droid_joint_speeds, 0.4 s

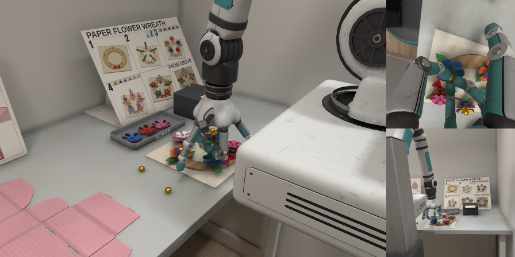R joints 14 25 142 0 14 23, 369 -74 41, 0 0 -100, 80 -60 0, 9, tips 0 -12 133, 89 -29 145, 7 10 133, -8 10 133, -89 -29 145. Torso joints 705. Base. Camera 16 496 442, 53 -72 -45, -80 -60 3

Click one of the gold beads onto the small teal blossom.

[0.00, 0.04, -0.01, 0.00, -0.04, 0.00, 1.00, 0.000, 0.000, 0.000, 0.000, 0.000, 0.000, 0.000, 0.000, 0.000, 0.002, 0.002, 0.000, 0.000, 0.000, 0.000, 0.000, 0.000, 0.000, 0.000]
